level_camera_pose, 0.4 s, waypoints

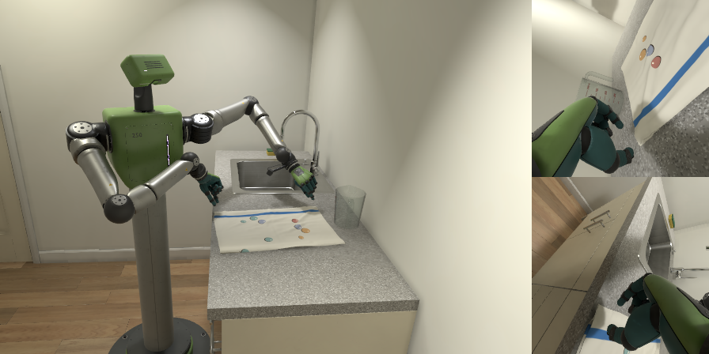R -184 647 1390, 45 87 -20, 12 17 98, 20, tips 15 23 124, 15 71 125, 6 44 74, -10 40 66, -21 39 60. L 224 647 1485, 52 85 0, -30 18 94, 20, tips 15 -22 124, 15 -72 125, 7 -44 75, -10 -40 66, -21 -39 59. Camera 701, 2 36 93, 100 -4 0
R454662598545587480512517598020t500500500i500500500m500500500r500500500l500500500 L556662621552585500470518594020t500500500i500500500m500500500r500500500l500500500

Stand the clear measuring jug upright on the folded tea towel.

R447652588545587480520511597020l501500500 L554650617548588501461520590021r500500499
